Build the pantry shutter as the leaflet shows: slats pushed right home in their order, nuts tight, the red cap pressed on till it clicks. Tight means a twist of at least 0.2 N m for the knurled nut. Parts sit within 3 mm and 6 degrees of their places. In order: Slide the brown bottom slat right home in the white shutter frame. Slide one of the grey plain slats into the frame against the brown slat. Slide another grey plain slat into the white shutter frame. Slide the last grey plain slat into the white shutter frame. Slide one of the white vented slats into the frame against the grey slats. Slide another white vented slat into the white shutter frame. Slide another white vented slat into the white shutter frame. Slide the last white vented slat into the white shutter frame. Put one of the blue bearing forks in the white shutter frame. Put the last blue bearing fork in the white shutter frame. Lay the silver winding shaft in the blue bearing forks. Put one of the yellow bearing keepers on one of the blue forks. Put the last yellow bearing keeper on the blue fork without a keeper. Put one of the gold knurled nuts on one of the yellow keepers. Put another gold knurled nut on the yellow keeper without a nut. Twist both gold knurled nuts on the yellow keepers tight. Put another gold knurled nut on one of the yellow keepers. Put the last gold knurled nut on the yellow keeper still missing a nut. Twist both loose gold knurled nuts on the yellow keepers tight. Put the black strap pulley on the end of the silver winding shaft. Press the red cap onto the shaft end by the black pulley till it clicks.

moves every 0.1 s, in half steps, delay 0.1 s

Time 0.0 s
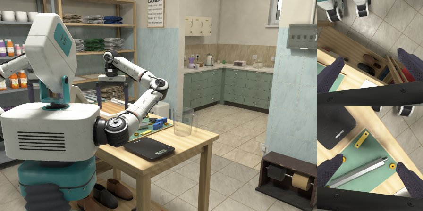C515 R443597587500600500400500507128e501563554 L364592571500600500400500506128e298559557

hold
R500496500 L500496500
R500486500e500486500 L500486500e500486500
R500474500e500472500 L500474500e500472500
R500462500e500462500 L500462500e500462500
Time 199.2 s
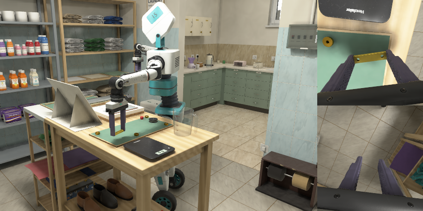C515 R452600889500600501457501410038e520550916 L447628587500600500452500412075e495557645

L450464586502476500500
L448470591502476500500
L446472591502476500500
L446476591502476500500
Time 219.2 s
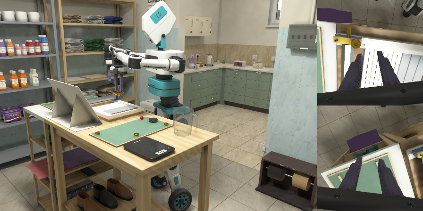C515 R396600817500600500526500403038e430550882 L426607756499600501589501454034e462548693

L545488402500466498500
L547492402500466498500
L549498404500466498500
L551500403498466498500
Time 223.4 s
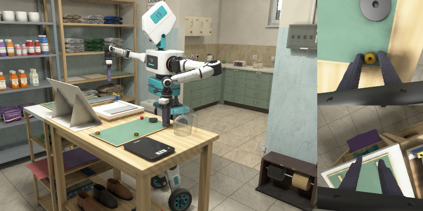C515 R396600817500600500526501403038e429550882 L514639647500600500546500589038e586552658

hold
hold
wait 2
L500488500500500500490
L498476500
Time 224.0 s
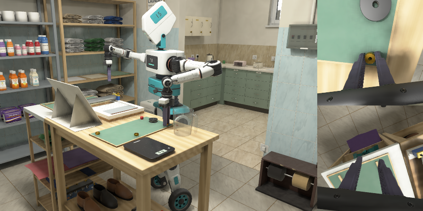C515 R396600817500600500526501403038e429550882 L514639647500600500546500589023e586552658

L494470501
L486470502
L466464502
L444458503
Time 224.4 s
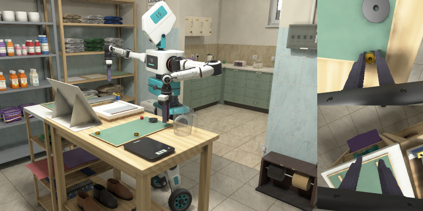C515 R396600817500600500526501403038e429550882 L511632647499600500546500589023e584552657

L424452503500498498500
L410448503
L402448503500498500500
L398452504
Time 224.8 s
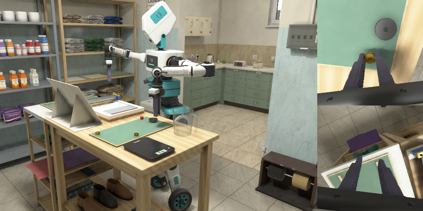C515 R396600817500600501526501403038e429550882 L497623648501600500545500589023e571554649

L396456504498498500500
L396458504e393488476
L394462504498498502500
L394466504
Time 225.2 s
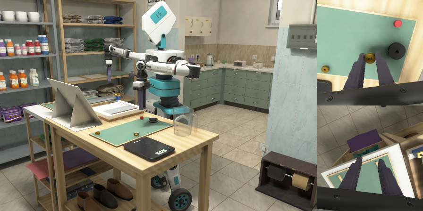C515 R396600817500600501526501403038e429550882 L474613649501600500544499590023e548554641

L392474505500498502500
L390476505
L390480505498498500500
L390486505e395482528
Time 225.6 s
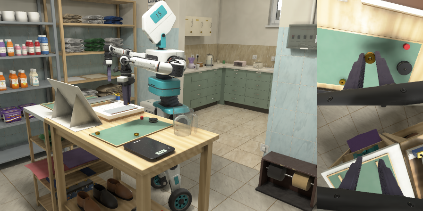C515 R396600817500600501526501403038e430550882 L450606650501600501543499590023e523552641

L396492504498498502500
L405494501
L428498500
L450500500498498502500
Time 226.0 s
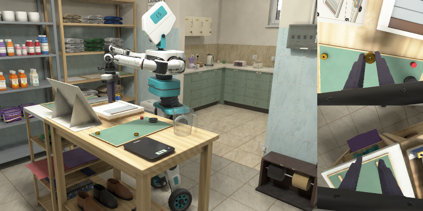C515 R396600817500600501526501403038e429550882 L428604651501600500541499591023e501549648

L476502499
L494502499
hold
hold
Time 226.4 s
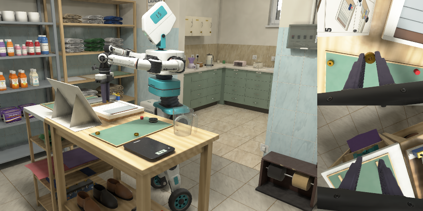C515 R396600817500600500526501403038e429550882 L421604651501600500541500591023e495548652

B500500499
B500500492
B500500480
R500500502 L498498502 B500500465
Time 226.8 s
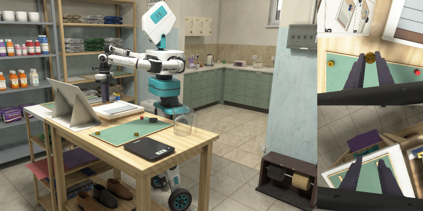C515 R397600819500600501524501403038e432550885 L419604652500600500542500591023e492549652

L496498504 B500500452
R500500504 B500500442
B500500435
L500500500 B500500430
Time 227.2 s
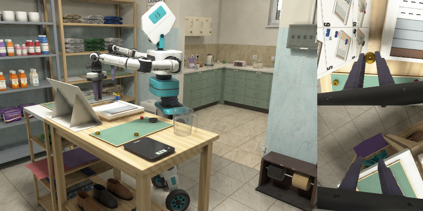C515 R403600835500600501512501401038e446550894 L403604667500600500553500585023e477548657

B500500428
B500500429
L500500500500502502500 B500500434
B500500442
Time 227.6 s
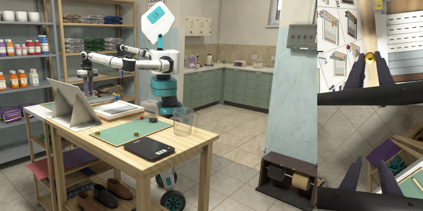C515 R419600859500600500490500401038e473550908 L382604695501600500570500571023e452548670

B500500452
L500500498 B500500464
B500500478
R500500498 L502500496 B500500491
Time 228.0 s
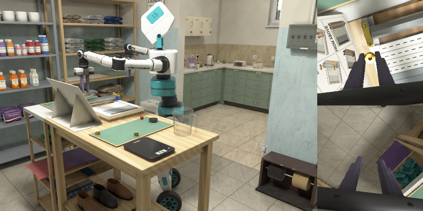C515 R432600874500600500475500403038e493550914 L371604717500600499581501559023e436549681

R498500496 L502500496500498500500
hold
hold
hold
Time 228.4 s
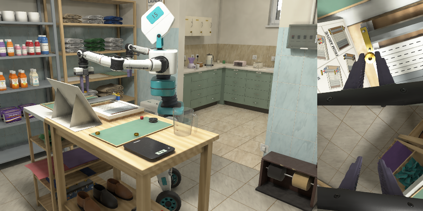C515 R433600874500600501474501404038e495550914 L371604718500600500581501558023e435549682

hold
hold
R498500482500496500500
R496502462500492500500
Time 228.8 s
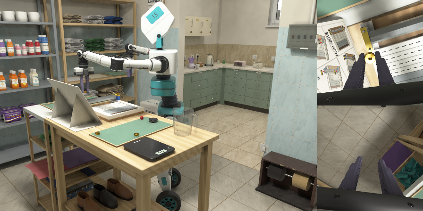C515 R433600874500600501474501404038e495550914 L371604719500600499581501558023e435549682

R493504442500486500500
R491504425500482500500
R490504411500478500500
R488506401500476500500
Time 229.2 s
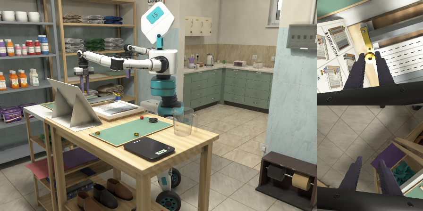C515 R432601860500600501485501401038e487550911 L371604719500600499581501558023e435549682

R488506397498476500500e423488459
R488506397498476500500e422486451
R488506399498476500500e423490445
R488506397498476500500e424494438
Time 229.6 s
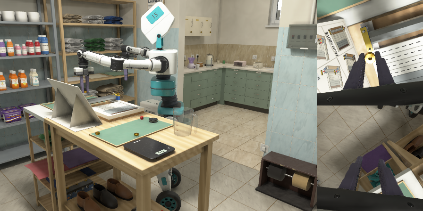C515 R429602838500600501504501400038e469547902 L371604719500600499581501558023e435549682

R488506397500476500500e428492434
R488504397498476500500
R488506397498476500500
R488506397498476500500
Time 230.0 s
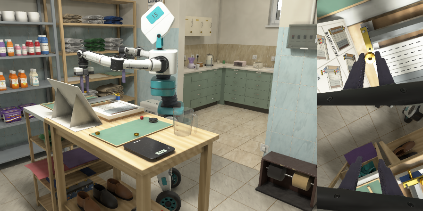C515 R427604815500600501522501402038e453546887 L371604719500600499581501558023e435549682

R490506398498476502500
R490506398498476502500
R488506397500476500500
R486506399500476500500
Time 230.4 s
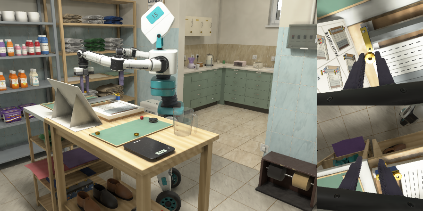C515 R424605792500600501539501408038e441546868 L371604719500600499581501558023e435549682

R489504407498476502500
R490504419498480502500
R493504436498486500500
R495502454498490500500
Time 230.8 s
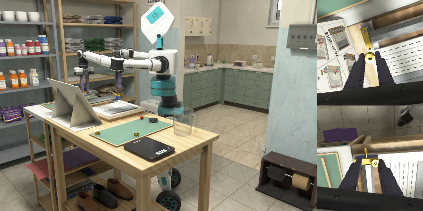C515 R422606772500600501555501416038e436546844 L371604719500600499581501558023e435549682

R495500476498494502500
R497500494
hold
hold
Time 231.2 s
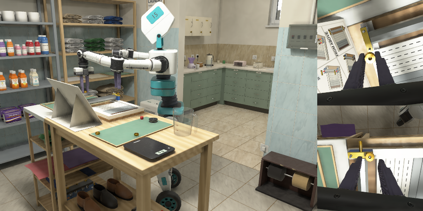C515 R421606769499600501557501418038e436546841 L371604719500600499581501558023e435549682

R500512500 L498514500
R500526502 L498530500
R500542502498500498500 L498546500
R500548500 L498552500
